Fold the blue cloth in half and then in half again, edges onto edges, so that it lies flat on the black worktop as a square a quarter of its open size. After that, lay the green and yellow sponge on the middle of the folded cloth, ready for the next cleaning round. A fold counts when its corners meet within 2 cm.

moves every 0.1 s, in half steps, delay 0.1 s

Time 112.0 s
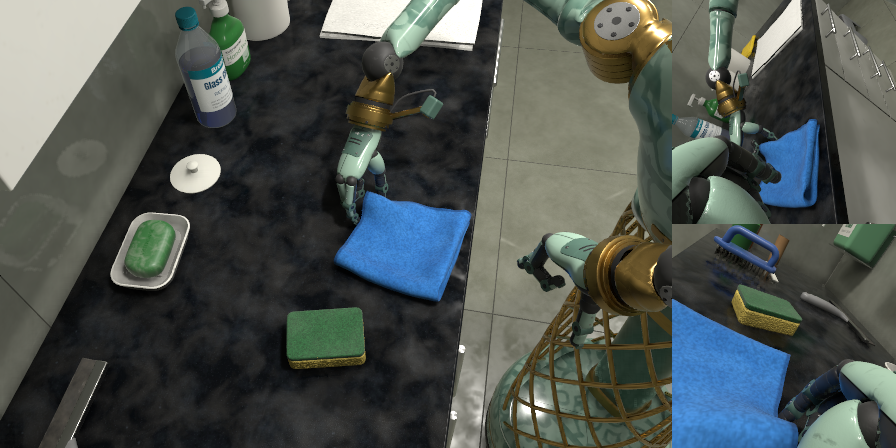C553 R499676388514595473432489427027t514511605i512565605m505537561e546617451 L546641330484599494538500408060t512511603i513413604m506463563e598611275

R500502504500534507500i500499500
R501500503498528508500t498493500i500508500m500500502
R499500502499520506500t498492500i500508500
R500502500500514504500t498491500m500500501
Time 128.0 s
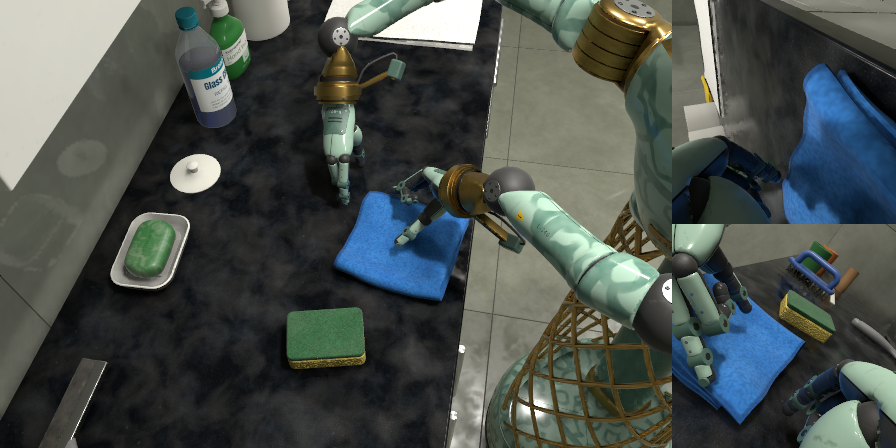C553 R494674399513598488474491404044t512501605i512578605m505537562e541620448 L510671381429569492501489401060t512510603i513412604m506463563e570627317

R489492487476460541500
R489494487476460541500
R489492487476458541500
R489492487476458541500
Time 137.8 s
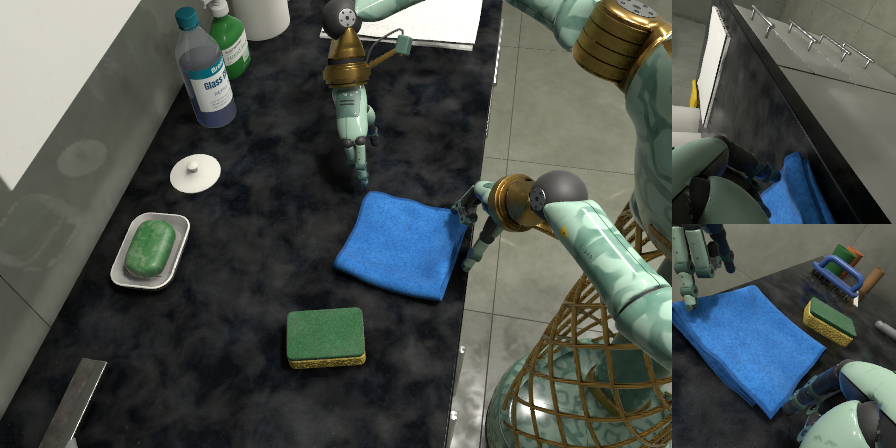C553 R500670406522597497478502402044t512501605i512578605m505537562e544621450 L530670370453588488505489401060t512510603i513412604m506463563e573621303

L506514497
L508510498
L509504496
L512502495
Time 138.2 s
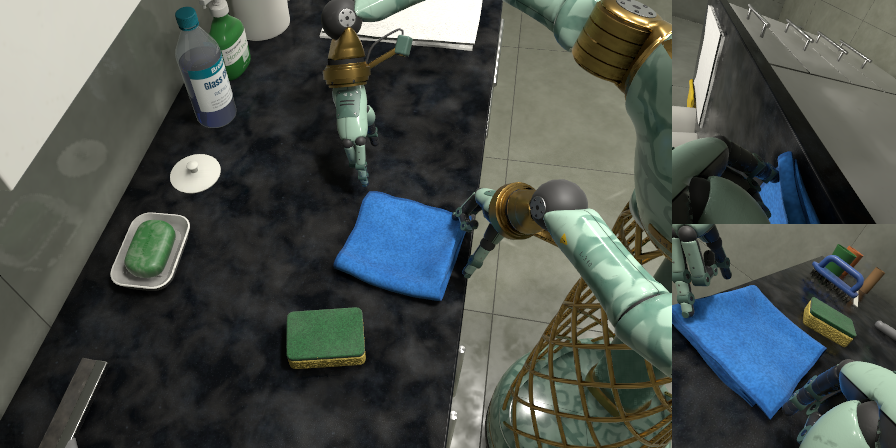C553 R500670406522597497478502402044t512501605i512578605m505537562e544621450 L531672370453588488505489401060t512510603i513412604m506463563e573623302

L512500495
L512500495
L511500497
L508500498
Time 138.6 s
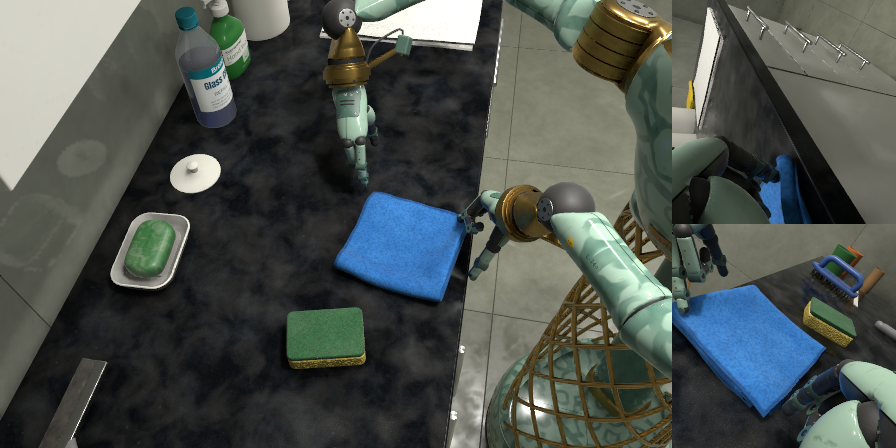C553 R500670406522597497478502402044t512501605i512578605m505537562e544621450 L533673369453588488505489401060t512510603i513412604m506463563e574623301

hold
hold
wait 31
R503504495501502498500 L504490500e499502502
R503510490502504497500 L502482501
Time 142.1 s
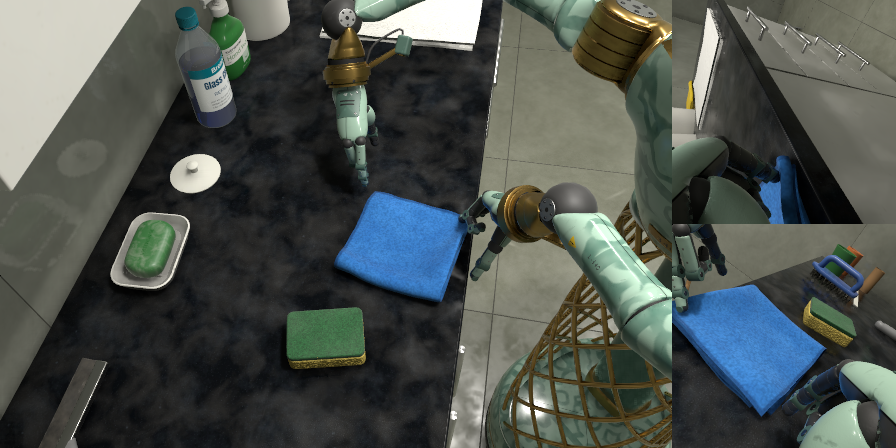C553 R500670406522597497478502402044t512501605i512578605m505537562e544621450 L533672369453588488505489401060t512510603i513412604m506463563e574623301

R503512488500504496500 L493484505501500503500
R501512487499504497500 L483490513500500507500
R503512488499506497500 L477496516499502509500
R503510490 L471500518499502509500
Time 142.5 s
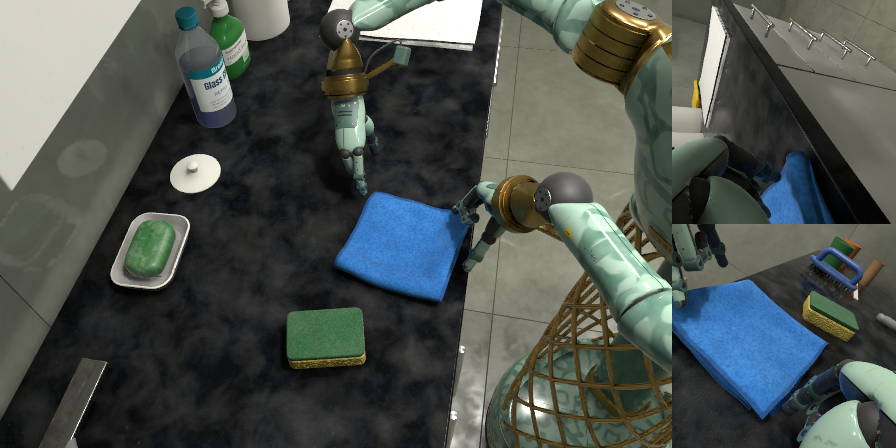C553 R500673403525597497475503403044t512501605i512578605m505537562e542621449 L530669371451586489505490401060t512510603i513412604m506463563e573622302

R507508492500502500500 L470500520500500512500
R509506496 L473502519500500512500
R511502497 L473502519500502512500
R511500497 L471500518500502512500e493512531
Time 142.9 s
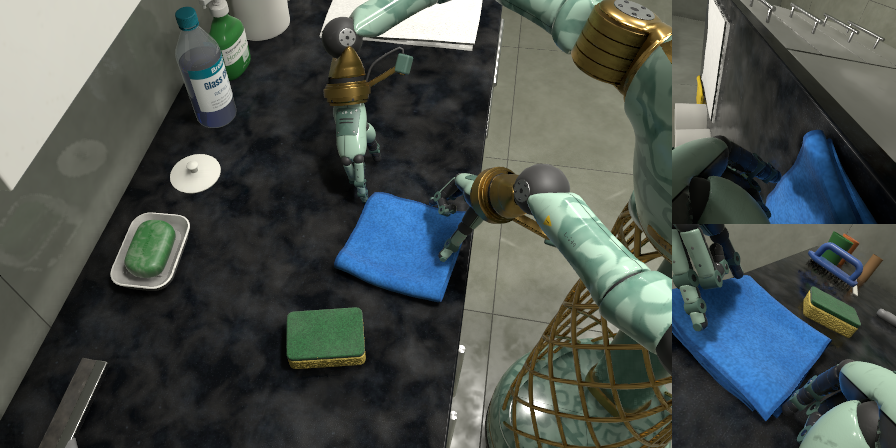C553 R501675402526597496474503404044t512501605i512578605m505537562e542621449 L523670375444582489505490401060t512510603i513412604m506463563e571622308

R511500497 L471500518500500512500e493516535
R511500497 L473502519499500509500
R510500499 L477506516499502509500
R508502498 L484510511499502509500
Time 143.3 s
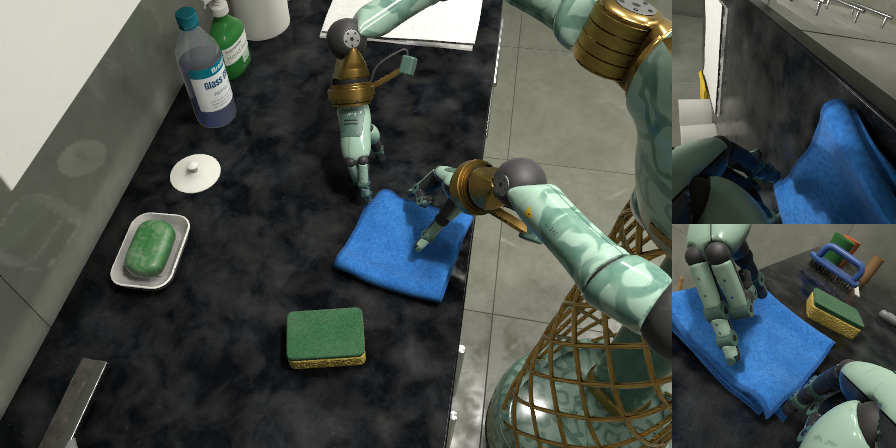C553 R502675402525597496474503404044t512501605i512578605m505537562e543620449 L515670379439578489505489401060t512510603i513412604m506463563e570624314

R506504497 L494512506
R505504499 L502512501
R505502499 L505508499
L505504499
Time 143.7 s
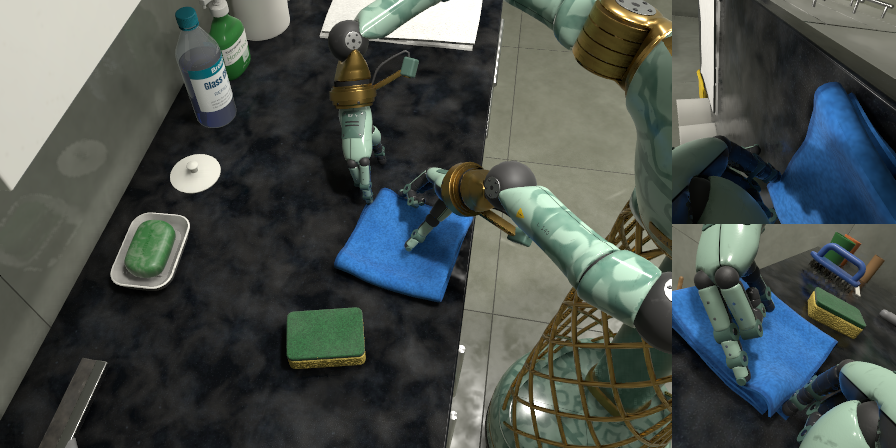C553 R502676402525597496474503404044t512501605i512578605m505537562e543621449 L513672380436576489504489401060t512510603i513412604m506463563e570626317

hold
hold
Ri501500500
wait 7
Ri499500500
hold
hold
hold
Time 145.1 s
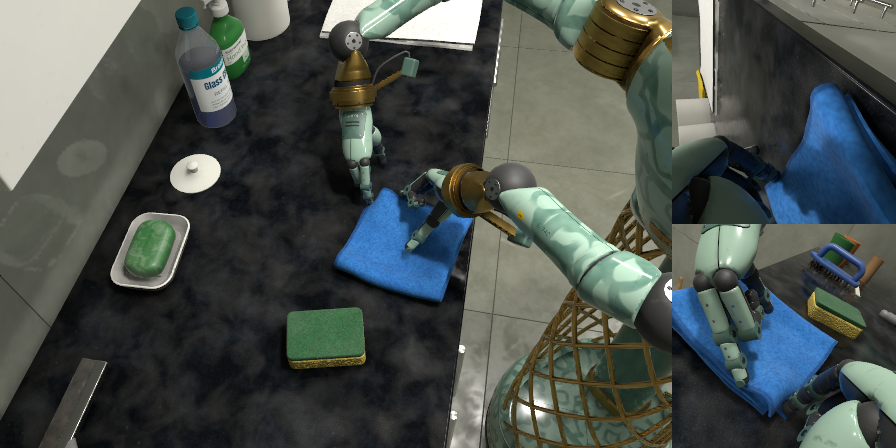C553 R503676402525597496473503404044t512501605i513578605m505537562e543621449 L513673380436576489504489401060t512510603i513412604m506463563e570626317

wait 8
Ri501500500
hold
hold
hold
hold
Ri499499500
hold
hold
hold
hold
hold
L504504498
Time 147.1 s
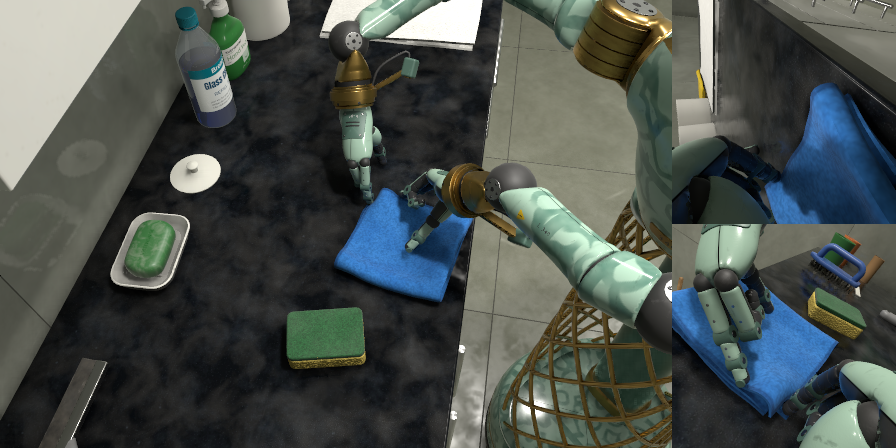C553 R503676401525597496474503404044t512501605i513578605m505537562e543621449 L513673380436576489504489401060t512510603i513412604m506463563e570626317

L504510498
L504512498
Ri500500501 L505510499
L505508499
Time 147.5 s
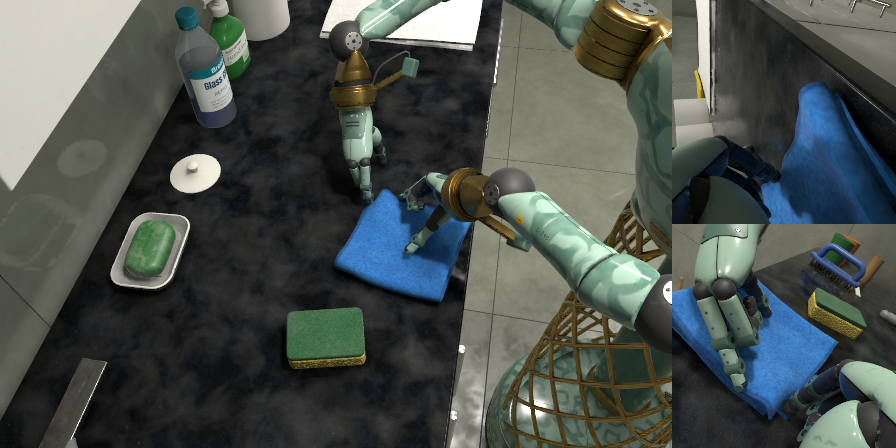C553 R503676401525597496474503404044t512501605i513578605m505537562e543621449 L513675380436576489504489401060t512510603i512412604m506463563e570627317

L504508498
L501506498
L497504501i502498499
L496504502i503498499
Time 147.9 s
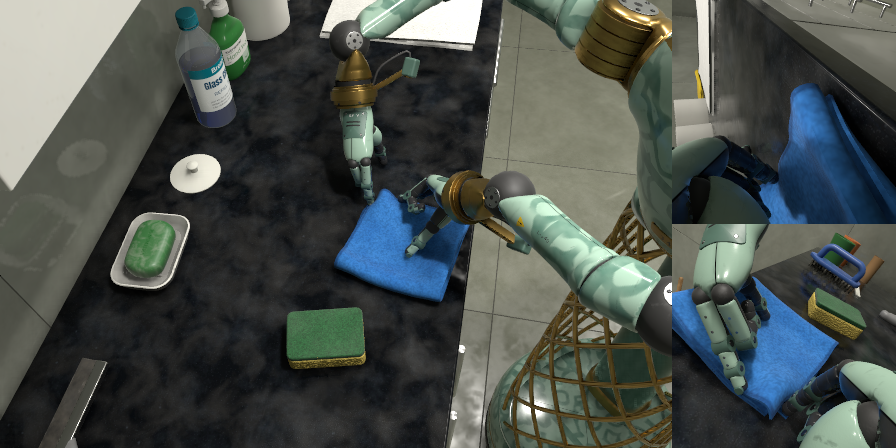C553 R503676401525597496473503404044t512501605i512578606m505537562e543620449 L513675380436576490504490401060t512510603i511412604m506463563e570628317

Ri500499499 L497504501
L496504500i503497499
L496504500i504496499
Ri501499500 L496504500
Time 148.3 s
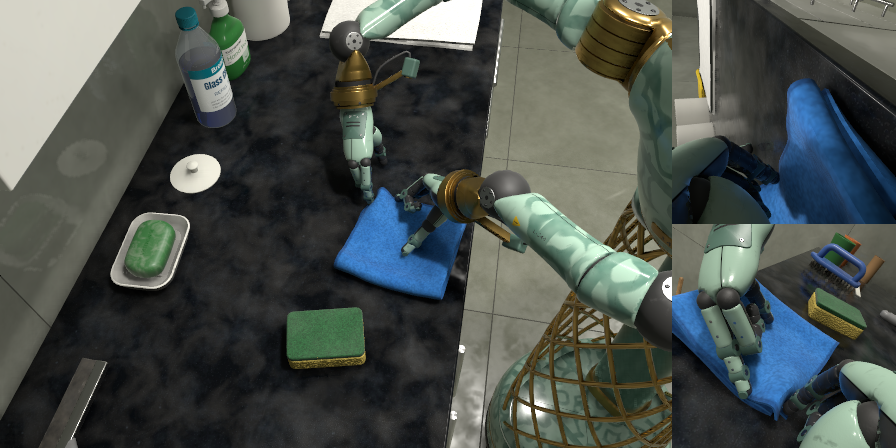C553 R503676401525597496474503404044t512501605i512578605m505537562e543620449 L512675381436576490504490401060t512510603i512413604m506463563e570628318

L496504500
L497504501i504497499
L497504501
hold
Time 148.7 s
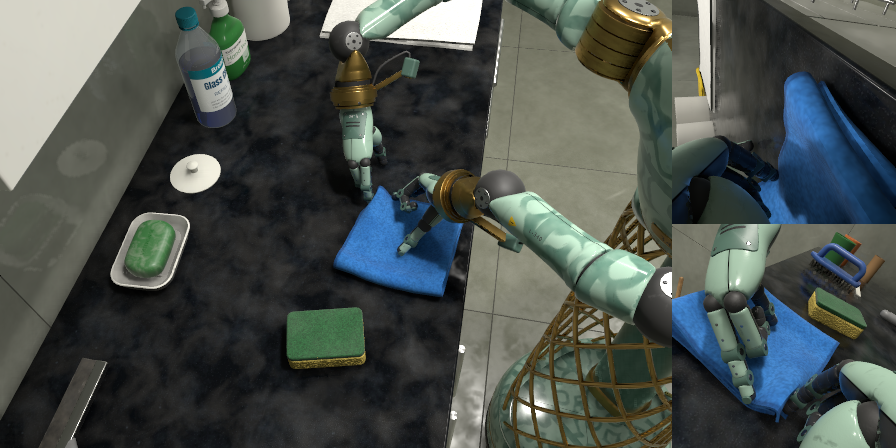C553 R503676401525597496474503404044t512501605i513578605m505537562e543620449 L511675381436576490504490401061t512510603i512411604m506463563e570628320

Ri500499500 Li503498499
hold
L501506498
Ri499499501
hold
Li504498499
hold
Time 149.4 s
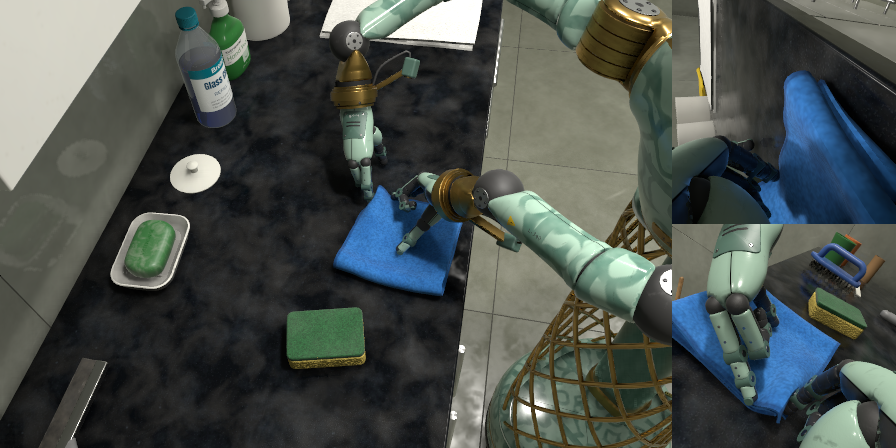C553 R503676402525597496474503404044t512501604i513578606m505537562e542620449 L510675381436576490504491401061t512510603i513411604m506463563e570628320

hold
Ri500499500
hold
hold
hold
Ri500499499
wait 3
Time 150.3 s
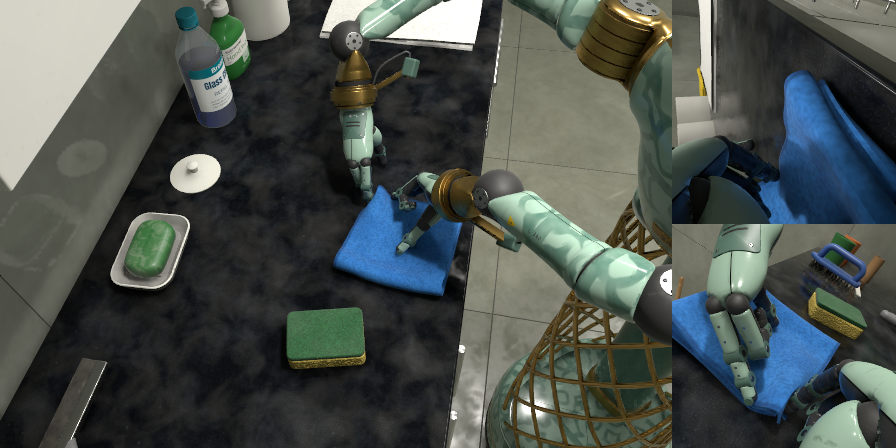C553 R503676401525597496474503404044t512501604i513578605m505537562e542620449 L510675381436576490504491401061t512510603i513411604m506463563e570628320

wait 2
Ri499499501 Li503498499
hold
Li503497498
hold
Ri500499500 Li503497498
Li503496498
hold
Li503496498
hold
Ri501500500 Li503496498
hold
Li504496498
Li504496498
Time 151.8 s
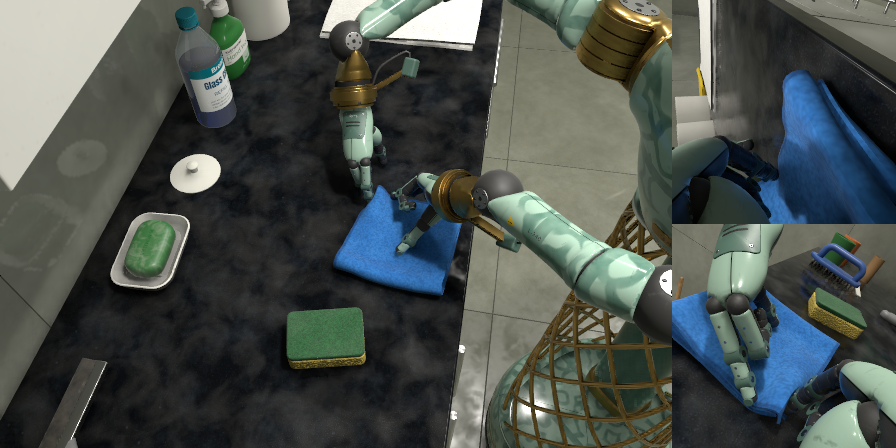C553 R503676402525597496474503404044t512501604i513578605m505537562e542620449 L510675381436576490504491401061t512510603i513410603m506463563e570628320

Li504496498
Ri499500500 Li504496498
R503500499 Li504496498
R500498500
R497496501 Li504496497
R496492502
R495490501499498502500 Li504497498
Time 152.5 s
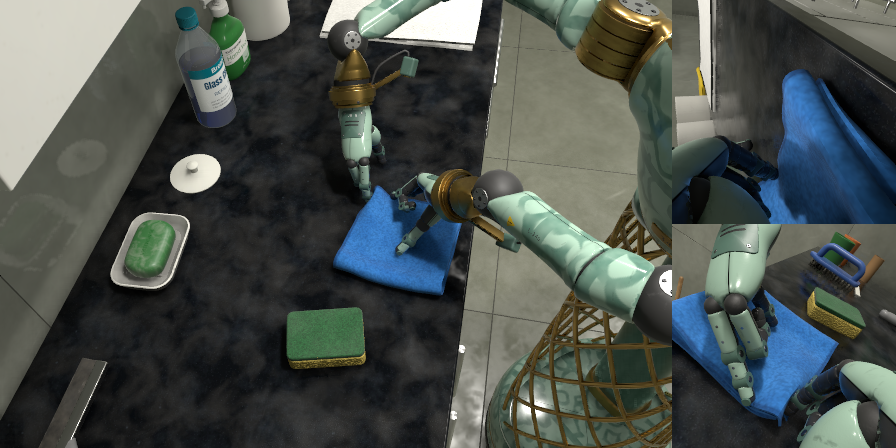C553 R502676402525597496474503404044t512501604i512578605m505537562e542620449 L510675381436576490504491401062t512510603i513408603m506463563e570628320

R492490502498498503500 Li503498500
R490490501497496505500 Li503500501
R488488500494496506500 Li503501502
R487488499494496506500 Li503502502
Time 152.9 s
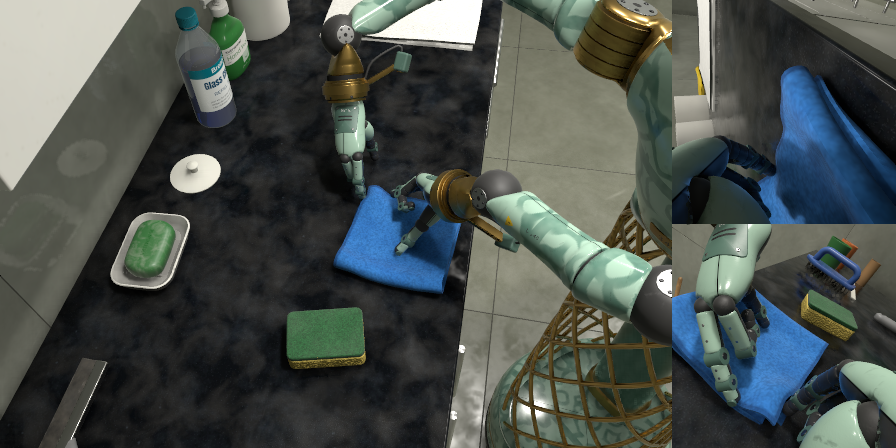C553 R499674402524597495475501403044t512501604i512578605m505537562e541620448 L510676381436576490504490401063t512510603i513406601m506463563e570628320

R487490499496496507500 Li503503502
R488492500497496505500 Li503504502
Li503504502
Li503505502
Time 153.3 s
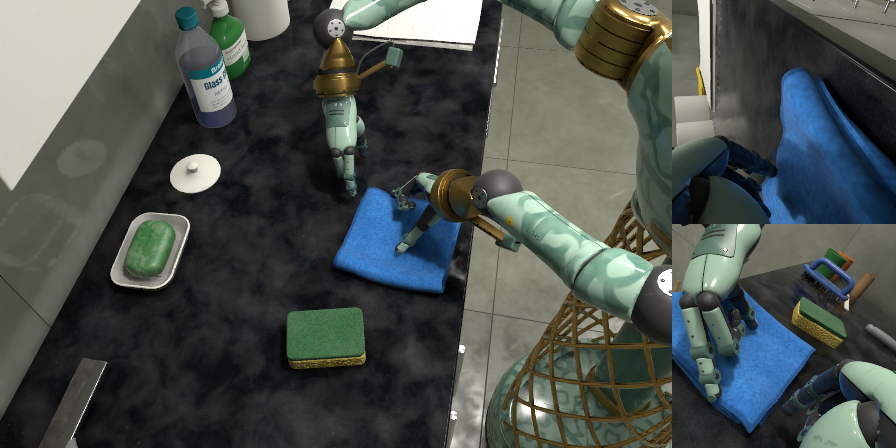C553 R496672402520598492478497402044t512501604i512578605m505537562e540619447 L510675381436576490504491401063t512510603i513407602m506463563e570628320

hold
Li503505502
Li503506502
R507506500505504496500
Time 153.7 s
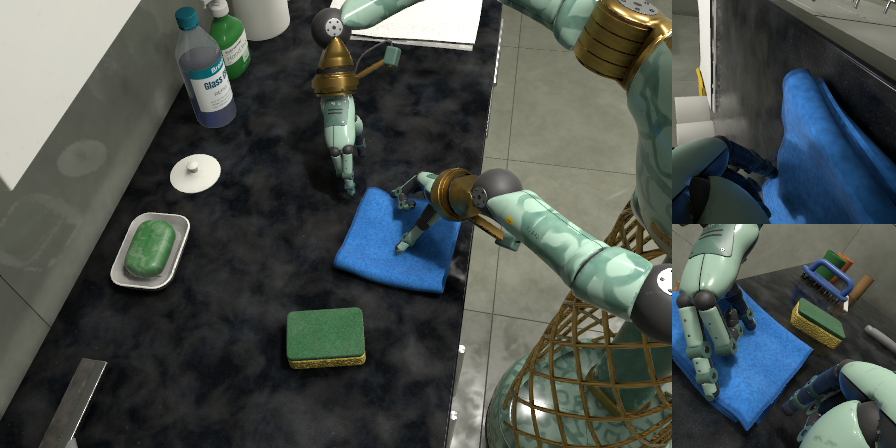C553 R496672402520598492479497402044t512501604i512578605m505537562e539619447 L510675382436576490504491401062t512510603i513409603m506463563e570628320

R512512500507506492500
R512512500507506492500 Li503506502
R512510500507506492500
R510508499
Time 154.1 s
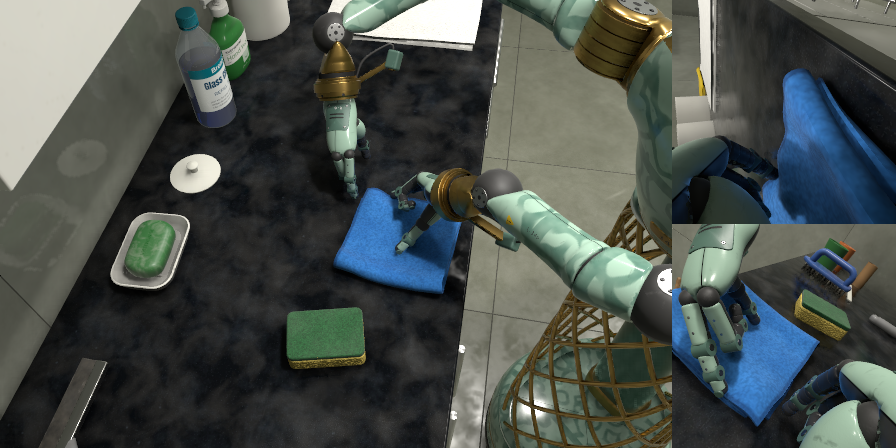C553 R497674403524597495475501403044t512501604i512578605m505537562e539619447 L510675382436576490504491401061t512510603i513410603m506463563e570628320

R511506497 Li503506502
R511504497
R511502497 Li503507502
R511500497 Li503508502
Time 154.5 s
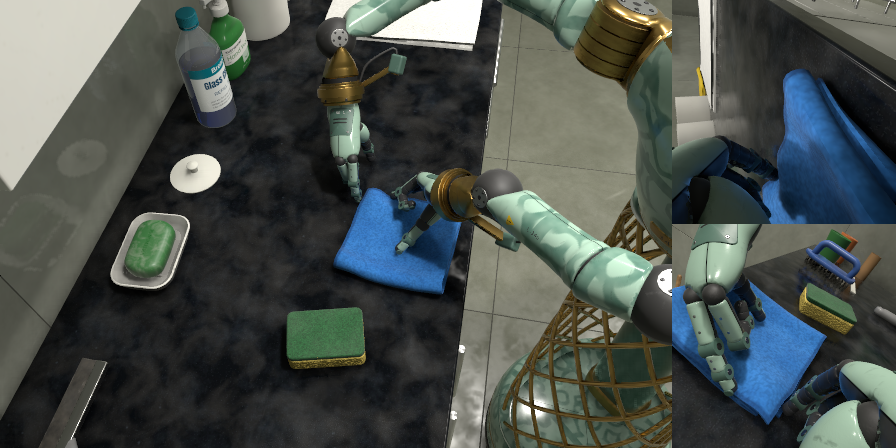C553 R499675403525597497474504404044t512501604i512578605m505537562e540619447 L510675382436576490504491401061t512510603i513411603m506463563e570628320

R510500499 Li503509503
R508502498 Li503509503
Li503510503
R503504499 Li503511502
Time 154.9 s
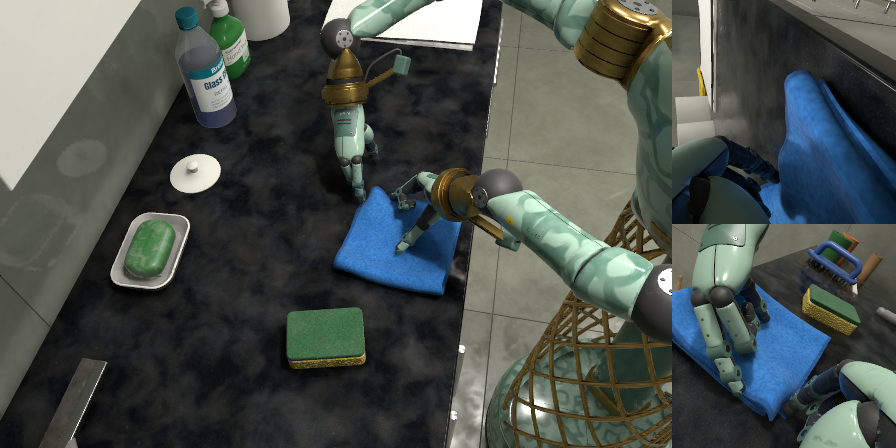C553 R500676402525597497474503404044t512501604i512578605m505537562e541620448 L510675382436576490504491401059t512511603i513414604m506463563e570628320

R503504499
R505504503 Li503508502
R506502506
R506502506 Li503506501
